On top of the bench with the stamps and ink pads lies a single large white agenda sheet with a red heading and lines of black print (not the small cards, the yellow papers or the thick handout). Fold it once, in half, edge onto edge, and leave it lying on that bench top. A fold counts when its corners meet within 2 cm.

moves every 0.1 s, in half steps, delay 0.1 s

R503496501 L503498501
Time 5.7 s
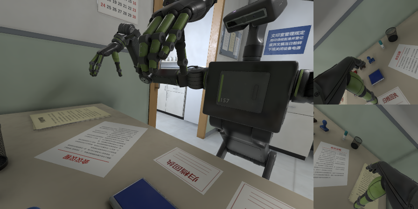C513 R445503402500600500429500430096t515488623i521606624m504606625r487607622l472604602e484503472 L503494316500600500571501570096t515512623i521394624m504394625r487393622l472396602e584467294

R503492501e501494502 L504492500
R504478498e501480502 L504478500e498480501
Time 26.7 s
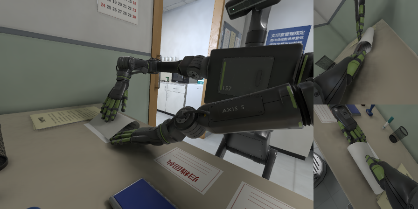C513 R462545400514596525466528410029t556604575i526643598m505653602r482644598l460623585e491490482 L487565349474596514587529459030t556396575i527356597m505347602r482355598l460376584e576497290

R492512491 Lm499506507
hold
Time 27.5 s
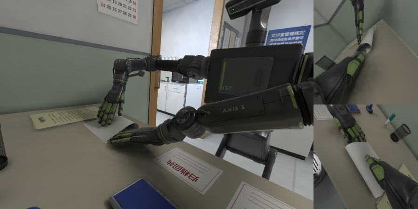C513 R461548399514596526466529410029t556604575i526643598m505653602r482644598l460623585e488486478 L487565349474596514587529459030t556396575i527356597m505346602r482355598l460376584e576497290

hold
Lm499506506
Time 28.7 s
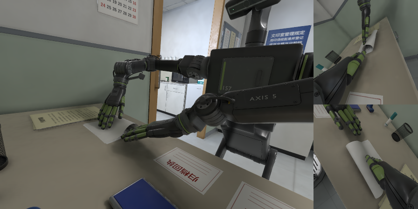C513 R461551398514596526466529410030t556604575i526643598m504654601r482644598l460623585e488485477 L500556345478597511593524471028t556396575i527356597m504349605r482355598l460376584e585494283

L527452578499476498500e459502527
L505472592499476498500
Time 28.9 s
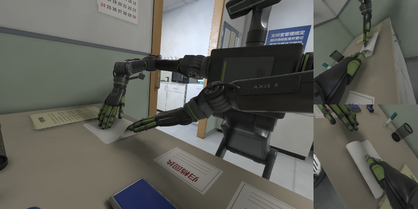C513 R461551398514596526466529410030t556604575i526643598m504653602r482644598l460623585e488485477 L505550352478597508595523479029t556396575i527356597m504347603r482355598l460376584e586494283

L489488601499476498500
L481498598500476500500
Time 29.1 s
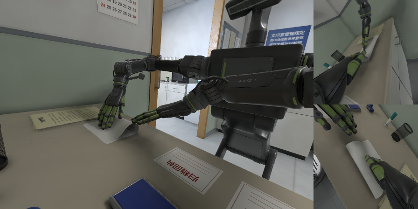C513 R461551398514596526466529410030t556604575i526643598m505654601r482644598l460623585e488486477 L504548363478597506597522488030t556396575i527356597m504347602r482355598l460376584e579495288

L482520584501480502500e436558583
Rm499499502 L487540565500486500500e463584571
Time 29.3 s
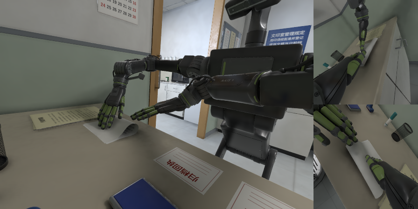C513 R461551398514596525466529410030t556604575i526643598m505654601r482644598l460623585e488485477 L502549373478597505597522496030t556396575i527356597m504347602r482355598l460376584e569499297

L494550535500492500500e494592546
L500552511e517590525
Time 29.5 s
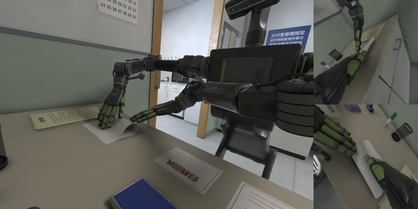C513 R461551398514596526466529410030t556604575i526643598m504654601r482644598l460623585e488485477 L500554379478598504598522501030t556396575i527356597m504347602r482355598l460376584e565508305

L502546499e523574514
Rm499500500 L504536498e522556510
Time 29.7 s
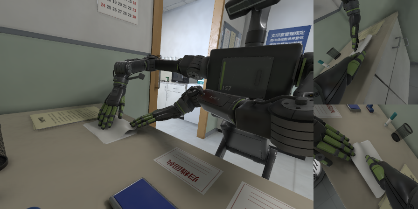C513 R461551398514596525466529410030t556604575i526643598m504654602r482644598l460623585e488485477 L500560380478597504598522502030t556396575i527356597m505347602r482355598l460376584e567517308

L502518499e512530508
hold
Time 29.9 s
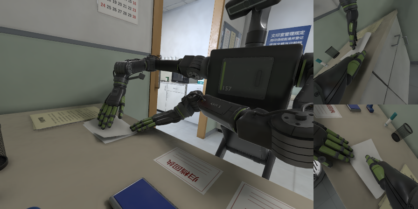C513 R461551398514596525466529410030t556604575i526643598m504654602r482644598l460623585e488485477 L500564380478597504597522501030t556396575i527356597m505346601r482355598l460376584e569524309

Rm500500499
hold
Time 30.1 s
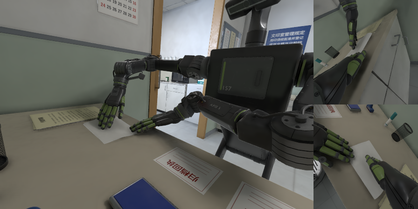C513 R461551398514596526466529410030t556604575i526643598m504654601r482644598l460623585e488485477 L500564380477597504597523501030t556396575i527356597m505346601r482355598l460376584e570525309

Rm501498501
Rm501497502
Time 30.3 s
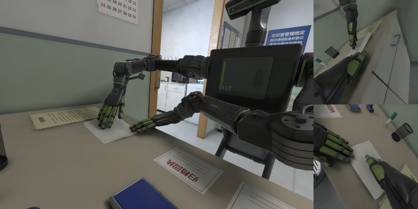C513 R461551398514596526466529410030t556604575i526643598m504654601r482644598l460623585e488485477 L500564380477597504597523501030t556396575i527356597m505346601r482355598l460376584e570525309

L504498498
Lm499501502
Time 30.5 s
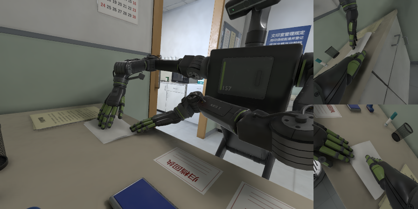C513 R461551398514596526466529410029t556604575i526643598m504653601r482644598l460623585e488485477 L500564380477597504597523501030t556396575i527356597m505346601r482355597l460376584e570525309

Rm501499502
hold
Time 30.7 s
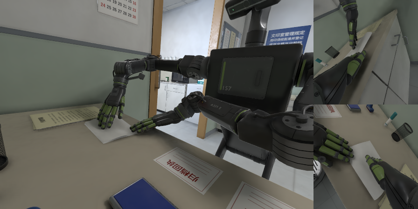C513 R461551398514596526466529410029t556604575i526643598m504652602r482644598l460623585e488485477 L500564379477597504597523501030t556396575i527356597m504346601r482355597l460376584e570525309

Lm499500500
L502498499
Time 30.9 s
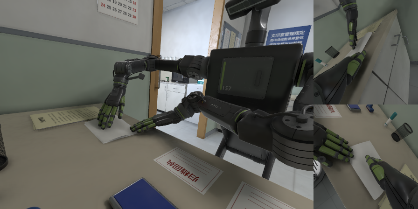C513 R461551398514596526466529410029t556604575i526643598m504653602r482644598l460623585e488485477 L500564379477597504597523501030t556396575i527356597m504346602r482355597l460376584e570525309

R503496501 Lm500500499
R503484501 L502500499m500500499e502508505
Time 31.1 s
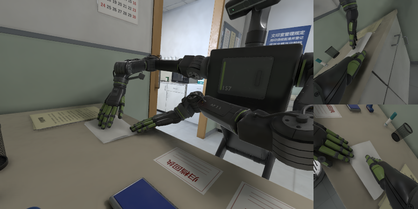C513 R461551398514596525466529410029t556604575i526643598m504653602r482644598l460623585e488485477 L500564379477597504597523501030t556396575i527356597m504346601r482355597l460376584e570525309

R504472498498500501500 L502504499e505516507
R504472500491500504500m500501500 Le503512507
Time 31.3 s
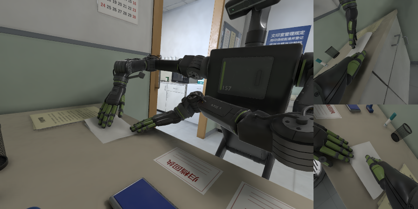C513 R461549398514596525466529410029t556604575i526643598m505652603r482644598l460623585e488485477 L500564379477597504597523501030t556396575i527356597m504346602r482355598l460376584e570526309

R508480508482502508500m499501499 Lm500500498
R516494526476506510500 L503502501m500500497
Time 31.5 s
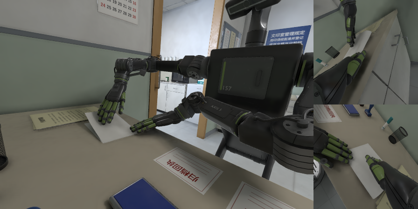C513 R461546398512597521466524409029t556604575i526643598m505653603r482644598l460623585e489487479 L500564379477597504597523501030t556396575i527356597m504346601r482355598l460376584e571527309

R526506545473512512500 Lm500499496
R535514559473518512500 Lm499499496
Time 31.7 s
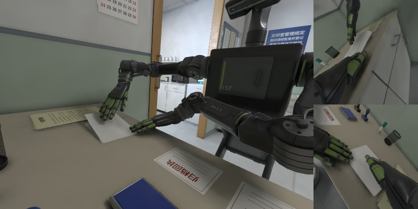C513 R463546401508599511462513408029t556604575i526643598m504653603r482644598l460623585e495495485 L500564379477597504597523501031t556396575i527356597m505345600r482355597l460376584e571527309

R540522566474522511500 Lm500501499
R541530563474522511500 Lm500500501r501501501
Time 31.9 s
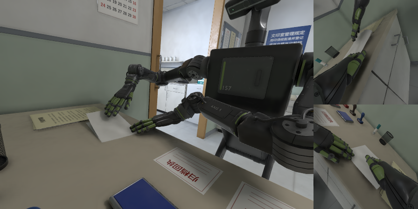C513 R466548408504600499455501411029t556604575i526643598m504653602r482644598l460623585e508509492 L500564380477597503597523501031t556396575i527356597m504345597r482354596l460376584e571527309

R536538556476520510500 Lm500499501
R522552536481512511500 Lm500499501r501502502
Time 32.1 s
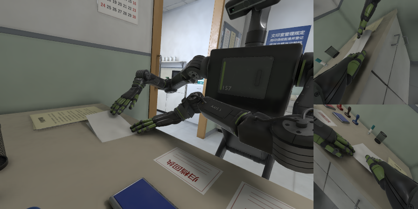C513 R470551414499599489448490415029t556604575i526643598m504653602r482644598l460623585e524521496 L501564380477597504597523501031t556396575i527356597m504345598r482354596l460376584e571527309

R510560513484506509500 Lm500502504
R503550501490502507500
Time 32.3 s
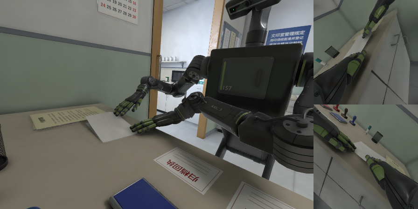C513 R472558417494598483445482418029t556604575i526643598m504653602r482644598l460623585e538528497 L501564380477597504597523501031t556396575i527356597m504344599r483355597l460376584e571527309

R501536497
R500518496498500501500 Lm500502502r500501502
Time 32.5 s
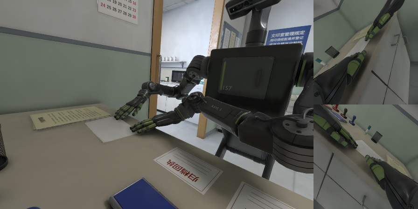C513 R472563418492598480445478419029t556604575i526643598m504653602r482644598l460623585e544531496 L501564380477597503597523501031t556396575i527356597m504345600r483355597l460376584e571527309

Lm500502502
Rm501499501
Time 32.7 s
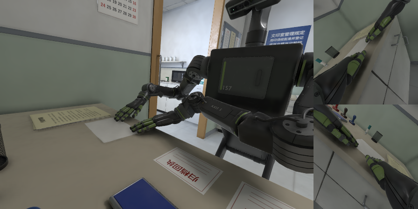C513 R472564417491597479445478420030t556604575i526643598m504654601r482645598l460623585e545532495 L501564380477597503597523501030t556396575i527356597m504345600r483355597l460376584e571527309

Lm500503503
hold
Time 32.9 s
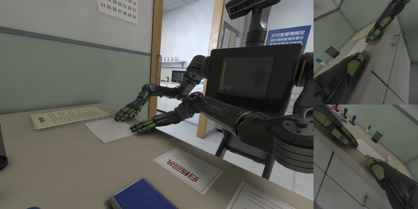C513 R472564417491597479445478420030t556604575i526643598m504654601r482645598l460623585e545532495 L501564380477597503597523501030t556396575i527356597m504345600r483355598l460376584e571527309

Rm501499502
R499500498
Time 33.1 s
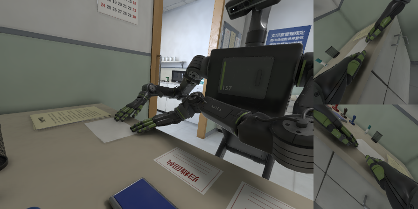C513 R472564417492597479445478420030t556604575i526643598m504654601r482645598l460623585e545532495 L501564380477597503597523501030t556396575i527356597m504346601r483355598l460376584e571527309

Lm500503503r500502501
Lm501503504
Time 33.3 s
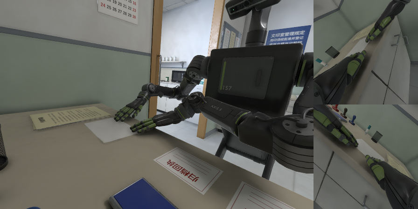C513 R472564417491597479445478420030t556604575i526643598m504654601r482645598l460623585e545532495 L501564380477597503597523501030t556396575i527356597m504346601r483355598l460376584e571527309

Rm501498502
hold
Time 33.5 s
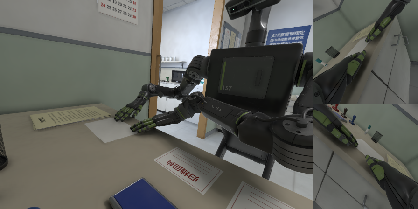C513 R472564417491597479445477420030t556604575i526643598m504654601r482645598l460623585e545532495 L501564380477597503597523501030t556396575i527356597m504346601r483356598l460376584e571527309

Rm500497503
L499500498r499500500
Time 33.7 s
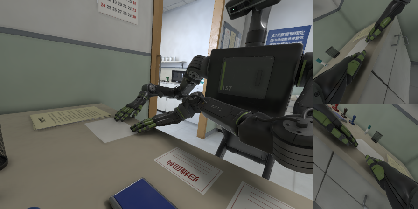C513 R472564417491597479445477420030t556604575i526643598m505654601r482645598l460623585e545532495 L501564380477597503597523501030t556396575i527356597m504346602r483356598l460376584e571527309

R501500497 L499490498
R501498497 L501478497m501503504r500499500e497502503
